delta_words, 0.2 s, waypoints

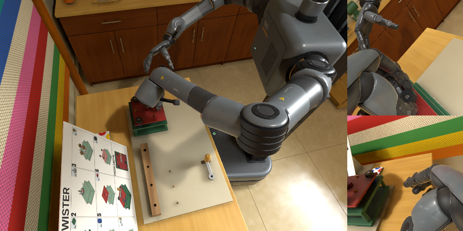R -50 712 728, 12 60 -79, -99 3 -13, 96, tips 17 -13 122, 29 106 123, 6 107 125, -18 107 121. L -45 711 523, 0 100 0, -5 0 -100, 18, tips 17 -28 123, 25 -64 125, 6 -62 124, -14 -43 56. Base. Camera 827, 2 84 55, 100 -2 0

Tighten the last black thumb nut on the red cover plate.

R right 0 tipaway 1 L right 0 cw 20 close 15t501484495i499509498m500507497r500500500 B500500500
